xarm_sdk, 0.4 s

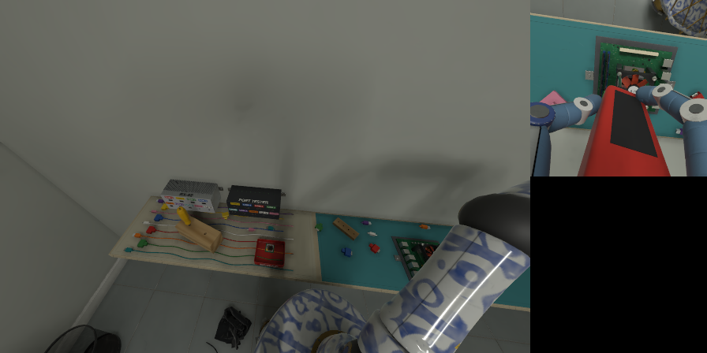R 507 -341 212, 0 0 -100, 7 100 0, 40, tips 0 -26 144, 31 10 146, -20 15 145. Base. Head 25 45. Camera 14 185 754, 64 30 -71, 42 -91 0
arm.set_servo_cartesian([507.1, -341.0, 211.8, 179.8, -0.2, 175.8])
arm.set_gripper_position(240)
arm.move_thumb(0.0, -26.4, 144.5)
arm.move_index(30.7, 10.4, 146.0)
arm.move_middle(-20.4, 15.2, 145.0)
base.move(0.0, 0.0, 0.0)
head.move(25.1, 45.1)

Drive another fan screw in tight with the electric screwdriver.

arm.set_servo_cartesian([506.7, -340.4, 199.1, 179.8, -0.3, 175.8])
arm.set_gripper_position(150)
arm.move_thumb(0.0, -1.0, 130.6)
arm.move_index(-9.3, -6.4, 121.1)
arm.move_middle(11.6, -4.8, 122.0)
base.move(0.0, 0.1, 0.0)
